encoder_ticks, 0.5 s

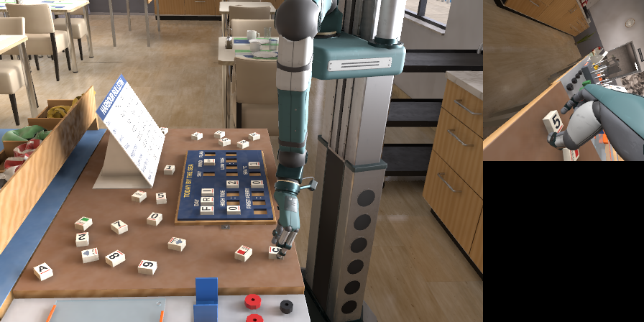R joints -58 87 110 -57 -30, 274 340 829, 33 -5 -94, 14 99 0, 27, tips 16 17 124, 15 76 126, 6 44 73. Torso joints 916. Base. Camera 635 1239 1540, -25 -86 -44, -96 27 2
1385,3033,3297,1396,1705,27,16,17,124,15,76,126,6,44,73,916,0,0,2048

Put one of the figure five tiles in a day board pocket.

1384,3050,3279,1397,1705,24,15,21,124,15,72,125,6,44,74,916,0,0,2048
